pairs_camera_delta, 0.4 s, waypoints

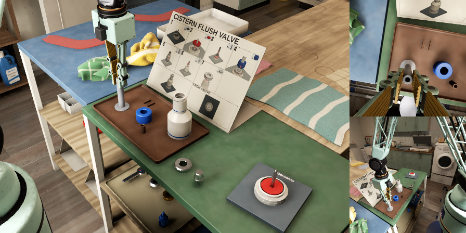R -191 -129 1256, -1 78 62, 69 46 -57, 21. Camera 793, 0 -79 -61

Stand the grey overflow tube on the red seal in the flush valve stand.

position x=+6 y=-36 z=-35 grip=-21
